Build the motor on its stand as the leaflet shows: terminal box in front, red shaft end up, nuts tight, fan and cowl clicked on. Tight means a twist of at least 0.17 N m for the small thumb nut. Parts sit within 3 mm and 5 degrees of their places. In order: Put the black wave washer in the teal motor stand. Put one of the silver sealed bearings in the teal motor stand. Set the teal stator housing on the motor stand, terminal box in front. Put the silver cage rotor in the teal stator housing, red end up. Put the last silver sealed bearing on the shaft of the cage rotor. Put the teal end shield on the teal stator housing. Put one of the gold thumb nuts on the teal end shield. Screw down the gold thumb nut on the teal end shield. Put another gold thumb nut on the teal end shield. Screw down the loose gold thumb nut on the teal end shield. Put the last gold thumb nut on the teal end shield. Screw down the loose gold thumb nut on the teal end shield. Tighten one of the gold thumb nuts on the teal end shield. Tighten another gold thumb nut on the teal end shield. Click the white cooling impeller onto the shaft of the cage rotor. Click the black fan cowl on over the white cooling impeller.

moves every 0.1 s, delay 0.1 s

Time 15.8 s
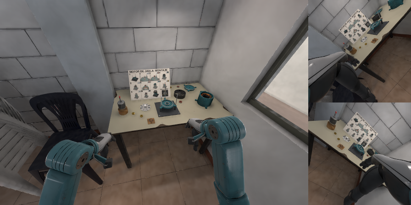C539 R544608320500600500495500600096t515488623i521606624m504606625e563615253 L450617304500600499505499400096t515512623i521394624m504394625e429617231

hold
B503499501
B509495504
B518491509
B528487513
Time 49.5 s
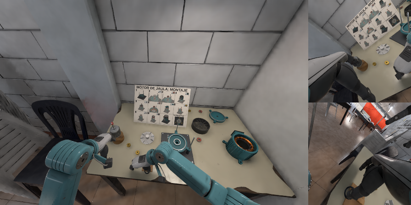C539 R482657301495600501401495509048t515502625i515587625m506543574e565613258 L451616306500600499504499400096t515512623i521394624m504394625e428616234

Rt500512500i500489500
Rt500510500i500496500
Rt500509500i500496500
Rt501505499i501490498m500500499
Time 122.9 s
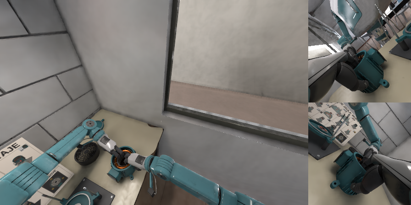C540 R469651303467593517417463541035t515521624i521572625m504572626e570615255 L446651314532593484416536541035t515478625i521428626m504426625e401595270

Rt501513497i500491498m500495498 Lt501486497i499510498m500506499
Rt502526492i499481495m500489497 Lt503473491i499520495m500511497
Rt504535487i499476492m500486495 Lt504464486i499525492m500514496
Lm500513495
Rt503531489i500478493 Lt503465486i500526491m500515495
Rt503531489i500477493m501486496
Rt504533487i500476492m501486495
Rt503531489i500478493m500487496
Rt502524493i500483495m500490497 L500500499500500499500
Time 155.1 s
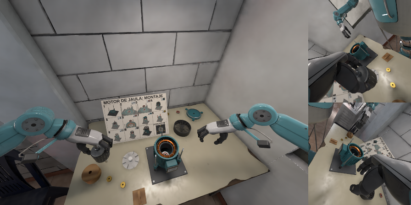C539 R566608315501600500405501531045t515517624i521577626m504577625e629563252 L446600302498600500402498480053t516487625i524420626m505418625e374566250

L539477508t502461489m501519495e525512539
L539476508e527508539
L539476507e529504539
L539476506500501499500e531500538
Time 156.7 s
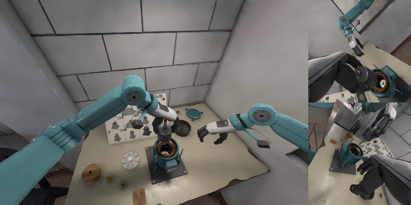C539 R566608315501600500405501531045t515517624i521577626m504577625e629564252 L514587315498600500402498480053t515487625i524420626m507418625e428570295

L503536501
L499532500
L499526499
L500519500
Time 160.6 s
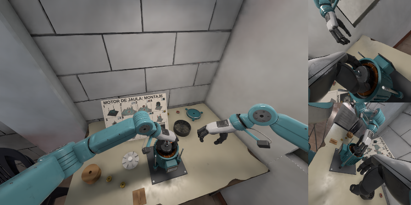C539 R566608315501600500405501531045t515517624i521577626m504577625e629564252 L516621315499600500402499480053t515487625i524420626m507418625e428586285

L500496500
hold
hold
hold
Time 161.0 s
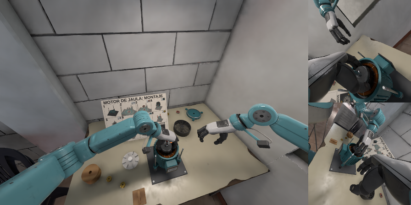C539 R566608315501600500405501531045t515517624i521577626m504577625e629564252 L516621315499600500402499480053t516486625i525420626m507418625e428586285

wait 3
L499497499t504469493i498516497m499516496
Lt503476495i498513498m499513497
Lt503480497i498511499m500511498
Lt502484498i498509499m500509498
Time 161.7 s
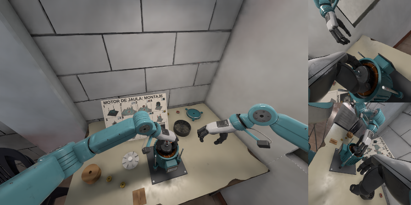C539 R566608315501600500405501531045t515517624i521577626m504577625e629564252 L516621315499600500402499481054t516487625i524419626m506417626e428586285

Lt501486498i499508499m500508498
Lt501491499i499506499m500506499
Lt501492499i499505499
hold
Lt499494499i500504500m500505499
L500504500i500504500m500504500
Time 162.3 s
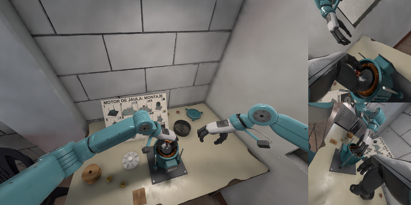C539 R566608315501600500405501531045t515517624i521577626m504577625e629564252 L516620315499600501402499480042t517480624i523424625m506423625e428585286

L500500500t498502501i501499501m500499501
Lt499499500i501500500m500501500
Lt500495500i500502500m500503500
hold
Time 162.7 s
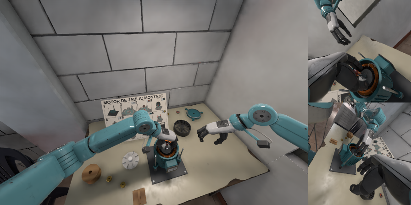C539 R566608315501600500405501531045t515517624i521577626m504577625e629564252 L516620315499600501402499480039t515479624i524425625m506425625e428585286

Li500503500m500503500
Lt499507501i500498501m500498501
R500498500 Lt499511501i500494501m500493501
R500496500 L500499500i500494500
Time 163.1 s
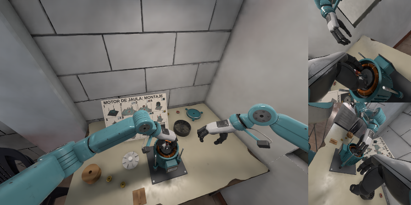C539 R566608315501600500405501531045t515517624i521577626m504577625e629564252 L516620315499600500402499480032t516475624i524428625m506428625e428585286

R500494500 L500495500
R500495500 L500490500
R500497500 L500481500
L500472500
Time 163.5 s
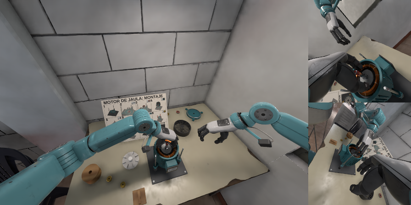C539 R566606315501600501405501531045t515517624i521577626m504577625e629563252 L516618315499600500402499480047t515484625i524422625m506422626e428585287

L500468501
L500470500
L500477500
L500485500
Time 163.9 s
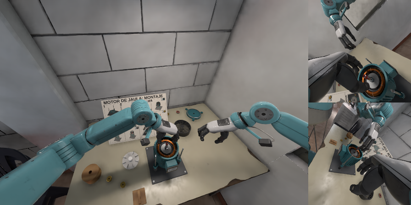C539 R566606315501600500405501531045t515517624i521577626m504577625e629563252 L516606315499600501402499480047t515484625i524422625m506421626e428580290

L500493500
L500497500
hold
hold
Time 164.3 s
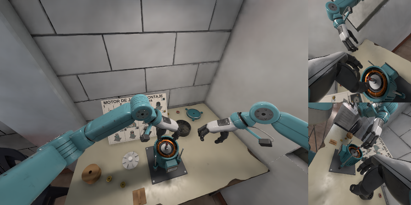C539 R566606315501600500405501531045t515517624i521577626m504577625e629563252 L516602315499600500402499480047t515484625i524422625m506421626e429578291

hold
hold
hold
L500501501
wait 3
B500499501
B499497507
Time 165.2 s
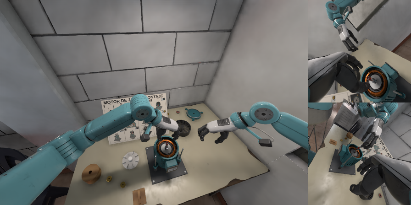C539 R566606315501600500405501531045t515517624i521577626m504577625e629563252 L516602315499600500402499480047t515484625i524422625m506421626e429578291

B498493515
B497489524
B497484533
B496480542
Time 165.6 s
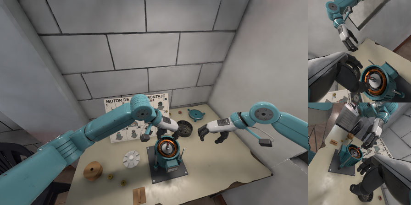C539 R565606316501600500405501530045t515517624i521577626m504577625e630563253 L516602315499600500402499479047t515484625i524422625m506421626e429578290

B495477549
B495474556
B494470562
B494468567
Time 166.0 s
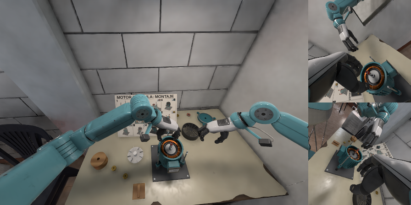C539 R562608315501600500404501529045t515517624i521577626m504577625e627565253 L512604314499600500402499478047t515484625i524422625m506421626e425580288

B494466571
B494464575
R500500500 B493463578
B493463579
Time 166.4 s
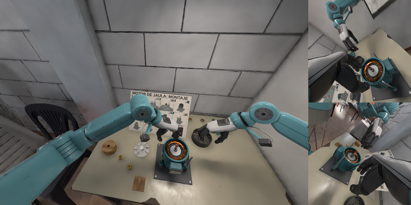C539 R563609318501600500404501527045t515517624i521577626m504577625e629566257 L513605316499600500403499476047t515484625i524422625m506421626e427581288

B494462579
B494462579
B494463577
B494465575
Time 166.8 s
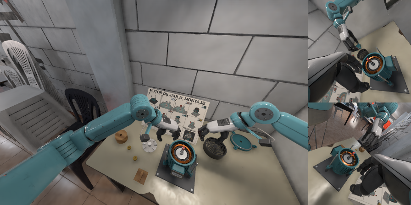C539 R563608315501600500404501527045t515517624i521577626m504577625e629566255 L513605313499600500403499476047t515484625i524422625m506421626e427581285

B494467571
B494469566
B494471561
B495474555
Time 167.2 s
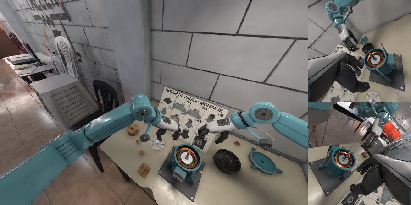C539 R562609318501600500404501528045t515517624i521577626m504577625e628566257 L512605317499600500403499477047t515484625i524422625m506421626e426581290

B495478547
B496481539
B497485532
B498489524
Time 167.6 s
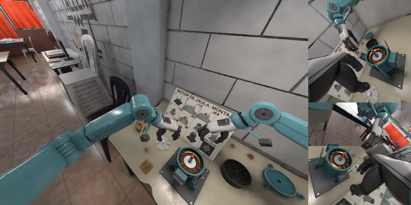C539 R565610313501600500404501528045t515517624i521577626m504577625e631567252 L516606312499600500403499477047t515484625i524422625m506421626e429582285

B498493514
B499497505
hold
hold
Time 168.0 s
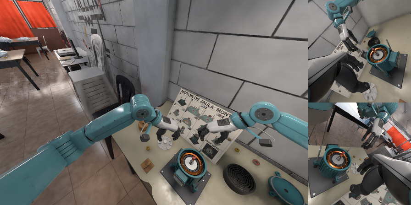C539 R562612315501600500405501530045t515517624i521577626m504577625e627570252 L513609314499600500402499479047t515484625i524422625m506421626e426585290

hold
hold
hold
Rt500499500i500501500m500499500
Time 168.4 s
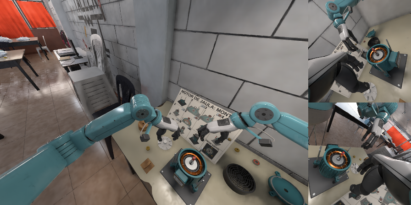C539 R564604317501600500405501531045t515517624i521577626m504577625e628562254 L514601318499600500402499480047t515484625i524422625m506421626e427577293

Rt500493501i499508501m500489495
Rt500483502i497519501m501474479
Rt500477500i495524499m502469460
Rt500479498i495519497m501481462
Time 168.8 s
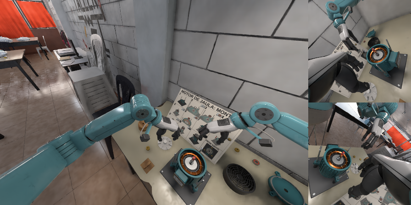C539 R562612315501600500405501530054t515505626i519591627m505557611e627570253 L513609315499600500402499479047t515484625i524422625m506421626e426585290

Rt500487497m501493473
hold
Rm500499494
hold
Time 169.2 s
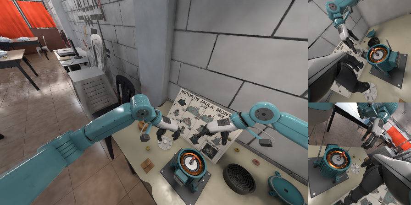C539 R562612315501600500405501530071t515488623i515605624m506544577e627570253 L513609315499600500402499479047t515484625i524422625m506421626e426585290

R503499500500501500500t500510501i500495501 L497500500
R508498500500504500500t500515501i500489501 L491501500500499500500
R518496499500508500500t500515498i500488501 L480502499500498500500
R530494498500512500500t500512492i500491498 L468503497500498500500
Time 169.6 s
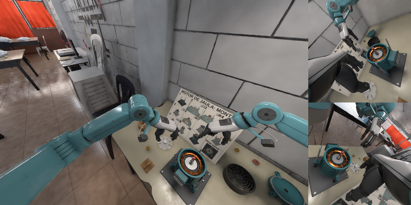C539 R565612315501600500406500534055t515500624i515596626m506543575e628568251 L510609315499600500402499478047t515484625i524422625m506421626e424585289

R538492498500516500500t501513484i500490490 L457504497500497500500
R541491498500518500500t501510486i501488483 L451504497500496500500
R542491498500518500500t500504492i501490485 L448505497499496500500
R544491499500518500500t500503496i500497492 L447506497499496500500
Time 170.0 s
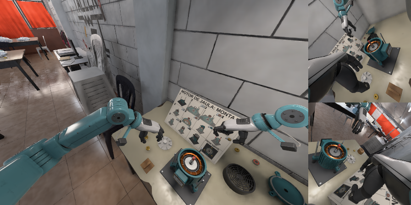C539 R581608314501600500417500555032t516515609i516580613m506543575e633549242 L492610313499600501404500474047t515484625i524422625m506421626e409586283

R545491499500519500500t499501500i499500500 L447506497499496500500
R545490499501519500500t500507498i500494499m500500497 L448505496500496500500
R545490499501518499500t500501500i500498499m500500499 L450505496500496501500
R544491499500518499500t501506498i501493496m500500498 L452505497499496501500
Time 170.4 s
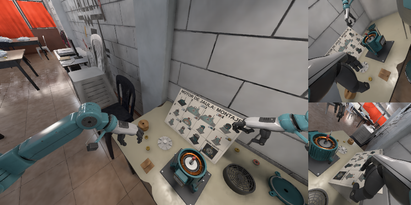C539 R600604314500600501435500576025t516519607i516575608m506544573e632527235 L470613312500600501405500468047t515484625i524422625m506421626e390584270

R543494499499518500500t500497500i500502500m500500501 L457504498499497500500
R542498499500518500500 L465503499500498500500
R538510498500516500500i499504501 L475502499500498500500
R532527498500513499500 L484502499
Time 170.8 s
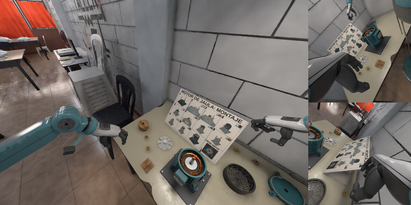C539 R619595315501600501457500591027t516517607i516576608m506543574e631514232 L454606314500600500406500465047t515484625i524422625m506421626e379571262

R528540499500511499500 L492501500
R526545499500511500500
R525546499500511500500 L499500500
R525545499500511499500
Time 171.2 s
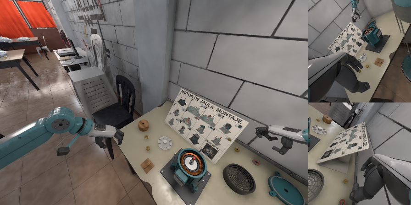C539 R630619313500600500473500596029t516517607i516577608m506543574e632529231 L450615311500600500407500463047t515484625i524422625m506421626e376577255

R525545499500511499500
R525546499500510499500
R525545499500510499500
R524543498500510499500
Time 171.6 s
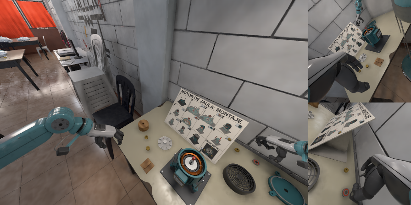C539 R642631315501600500489500599029t516517607i516577608m506543574e634534238 L451607314500600500407500464047t515484625i524422625m506421626e377569259

R521537499500509500500
R517530499501506500500
R511523499501504499500
R505516500500502499500
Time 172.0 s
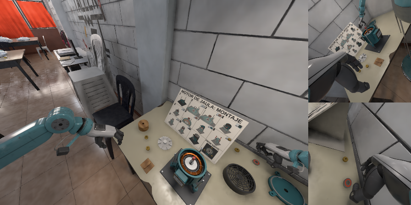C539 R649653312500600500499500600029t516517607i516577608m506543574e633554240 L449614311500600500407500463047t515484625i524422625m506421626e376577255

R501508500
R500503500
hold
hold
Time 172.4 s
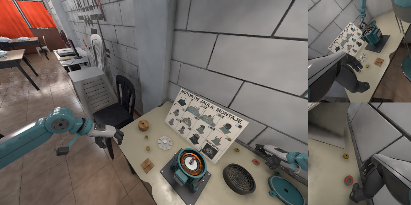C539 R649657312501600500500500600029t516517607i516577608m506543574e632558242 L449614311500600500407500463047t515484625i524422625m506421626e376577255

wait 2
R499504500
R498510500
R498517499
R498521499e495523499
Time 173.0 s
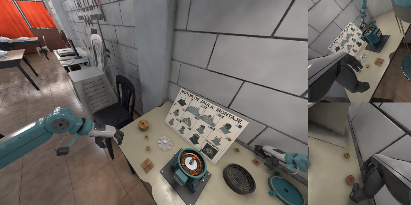C539 R650651314501600500501500600029t516517607i516577608m506543574e633552244 L451607314500600500407500464047t515484625i524422625m506421626e377569259

R499522499
R500520498
R499513501
R499508500
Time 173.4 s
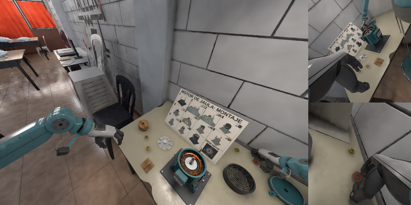C539 R650660314501600500501500600029t516517607i516577608m506543574e630561244 L451607314500600500407500464047t515484625i524422625m506421626e376569259

hold
R500501500
hold
hold
hold
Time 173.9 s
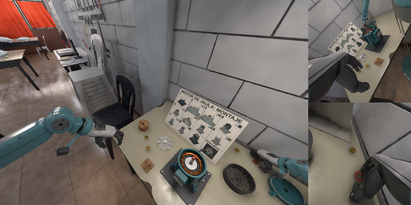C539 R650661314501600500501500600029t516517607i516577608m506543574e629563244 L451607314500600500407500464047t515484625i524422625m506421626e377569259

R499501500
R498501499t501504499i501497500e500503497
Rt501506499i501495500e500503497
hold
Ri500495500
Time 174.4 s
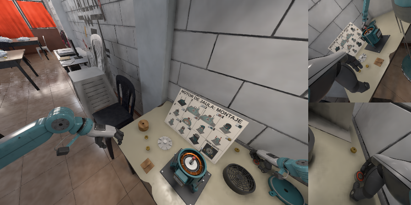C539 R648669312501600500500500600023t517521606i517573608m506543574e629572242 L449614311500600500407500463047t515484625i524422625m506421626e376577255

Ri500495500
Rt500501500i500495500
Ri501495500
Rt501503500i501495500
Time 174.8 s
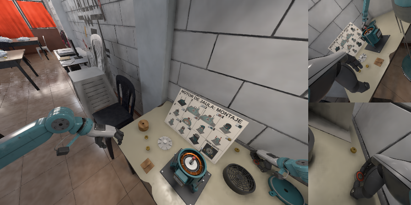C539 R648669312501600500500500600018t517523606i517568608m506543574e629572242 L449614311500600500407500463047t515484625i524422625m506421626e376577255

Rt500500501i500499500
Rt500502500i500498499
Rt500505498i501495497m500500497
Rt500507498i501493497
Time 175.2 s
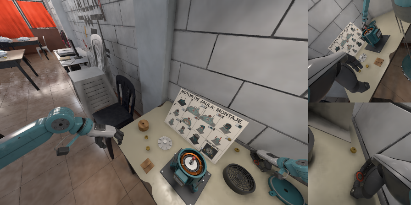C539 R649662314501600500501500600016t517524607i517566608m506543574e629564243 L451607314500600500407500464047t515484625i524422625m506421626e377569259

Rm500500497
Rt500507498i501492497m501500497
R500498500m501500497
R500494500m500500497
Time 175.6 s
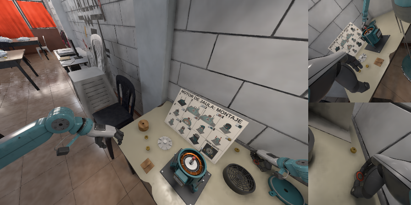C539 R649661314501600500501500600015t517525607i517567608m506544569e629564243 L451607314500600500407500464047t515484625i524422625m506421626e377569259

R500485500
R499474500m500500497
R498463501500499500500 L500500500
R496455503500497500500
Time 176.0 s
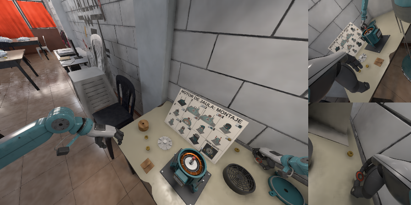C539 R648661312501600500500500600015t517525607i517567608m506544566e631565241 L449614311500600500407500463047t515484625i524422625m506421626e376577255

R493450506500493501500m500501498
R489448508500489501500
R486448509500486501500
R484448510500485500500
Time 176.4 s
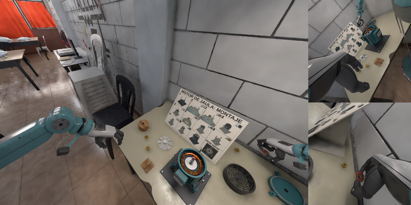C539 R644640315501600501488500599015t517525607i517567608m507545564e634548239 L449615311500600500407500463047t515484625i524422625m506421626e376577255

R483448509499485500500
R482448509499485501500
R481448508500485501500
R480449506500485501500e496477496
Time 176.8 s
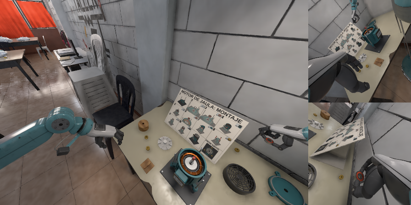C539 R638610320501600500467500595015t517525607i517567608m507545564e634527239 L451607314500600500407500464047t515484625i524422625m506421626e377569259

R479452505500486501500e495477497
R478456505500487500500
R476465504500486500500
R473477502500484501500
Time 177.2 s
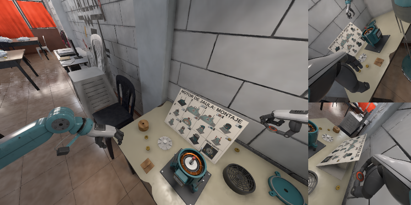C539 R629590322501600501449500586015t517525607i517567608m507545564e632517238 L451607314500600500407500464047t515484625i524422625m506421626e377569259

R470489501500483501500
R466497499499482501500
R463502497499481500500e502510508
R461505496500481500500e502511508
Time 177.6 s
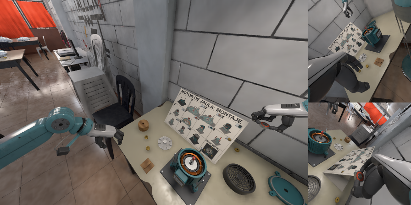C539 R614594320501600500428500569015t517525607i517567608m507545564e631527237 L449614311500600500407500463047t515484625i524422625m506421626e376577255

R458509493500481500500e502513508
R456511491500481501500e502517509
R455512489500482501500
R455512488500483501500e501517511
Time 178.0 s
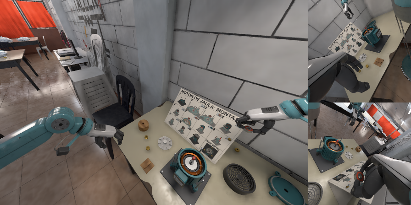C539 R596598317501600500412501547015t517525607i517567608m507545564e632532241 L449614311500600500407500463047t515484625i524422625m506421626e376577255

R454512486500483500500e498503516
R452512484500483500500e494486521
R449511482500483501500
R449511482500483501500
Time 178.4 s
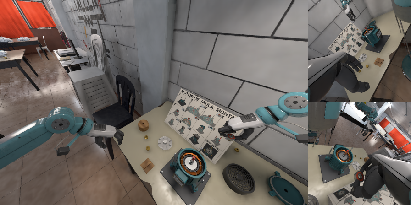C539 R576603310501600500403501523015t517525607i517567608m507545564e631533247 L449615311500600500407500463047t515484625i524422625m506421626e376577255

R449511483500483501500
R449511483500483501500
R451511483500484501500
R456511484500485501500
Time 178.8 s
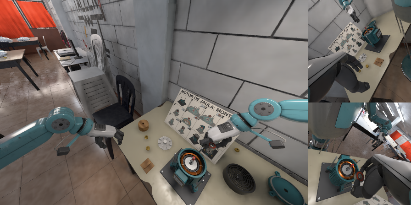C539 R554608303501600500400501498015t517525607i517567608m507545564e624525262 L449615311500600500407500463047t515484625i524422625m506421626e376577255

R464512487500488501500
R476514492500493501500
R488515496501497501500
R496512498
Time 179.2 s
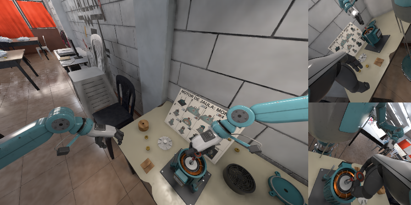C539 R543606300500600500401500484015t517525607i517567608m507545564e616515278 L451607314500600500407500464047t515484625i524422625m506421626e377569259

R499508499
R500504500500500500500
hold
hold
